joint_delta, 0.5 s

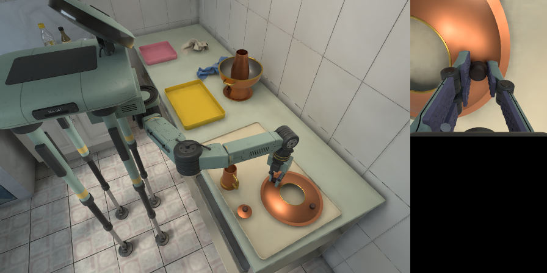R joints 80 101 -94 82 -84 89 -31, 681 -386 48, -2 -9 -100, -56 83 -7, 20. Torso joints 615. Base. Camera 229 -826 945, 20 64 -74, 95 -32 -1

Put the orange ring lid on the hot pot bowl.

R504520514508507510503480 B500500500
